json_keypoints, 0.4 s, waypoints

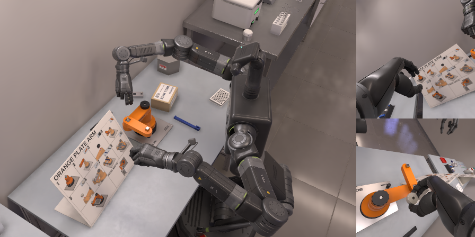R 551 -53 248, 0 0 -100, -33 95 0, 25, tips 14 22 124, 24 64 125, 5 60 125, -10 43 56, -22 42 50. L 401 370 373, 51 -14 -85, -82 22 -53, 30, tips 15 -24 124, 24 -69 126, 6 -69 125, -10 -40 66, -22 -40 59. Base. Camera 222 1128 1423, 5 -69 -73, -99 -14 7
{"right": {"points": [551.3, -52.2, 368.2, 558.0, -73.7, 248.2, 543.4, -31.5, 248.1], "thumb": [14.5, 22.3, 124.2], "index": [23.9, 64.3, 125.5], "middle": [5.4, 59.8, 124.7], "ring": [-10.0, 43.4, 55.6], "little": [-22.1, 41.6, 50.4]}, "left": {"points": [339.0, 386.3, 474.6, 380.2, 375.3, 359.7, 421.0, 364.4, 386.2], "thumb": [15.4, -24.4, 124.1], "index": [23.7, -69.3, 125.5], "middle": [6.2, -69.3, 125.1], "ring": [-9.5, -40.4, 66.0], "little": [-21.8, -39.5, 59.4]}, "base": [0.0, 0.0, 0.000]}

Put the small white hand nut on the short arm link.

{"right": {"points": [545.7, 24.4, 359.2, 552.7, 11.0, 239.3, 537.1, 36.1, 239.2], "thumb": [15.5, 41.3, 120.1], "index": [21.9, 52.1, 121.4], "middle": [5.4, 53.0, 121.8], "ring": [-10.2, 43.6, 55.5], "little": [-21.6, 41.6, 50.8]}, "left": {"points": [338.8, 387.1, 473.3, 380.1, 376.3, 358.4, 420.8, 365.3, 384.9], "thumb": [15.4, -24.2, 124.8], "index": [24.3, -69.3, 125.6], "middle": [6.1, -69.1, 125.0], "ring": [-9.5, -40.4, 66.1], "little": [-21.6, -39.5, 59.5]}}
